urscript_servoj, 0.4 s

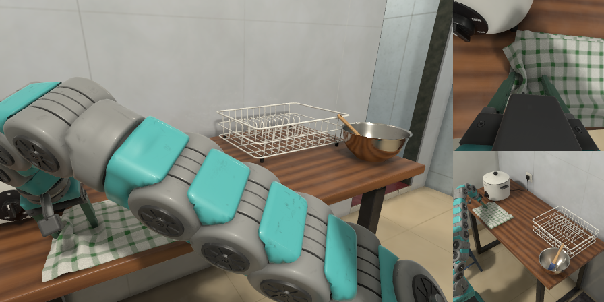R joints -18 15 -16 3 -1 35 48, 597 421 18, 46 -10 -88, -6 -100 8, 57. Torso joints 182. Camera 61 345 341, 84 -42 -34, -45 -89 -1
servoj([-0.3206, 0.2559, -0.2862, 0.0484, -0.0110, 0.6034, 0.8317])
rq_move(73)
set_torso([0.182])

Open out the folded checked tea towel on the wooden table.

servoj([-0.3258, 0.2294, -0.2772, 0.0930, 0.0541, 0.5553, 0.8001])
rq_move(71)
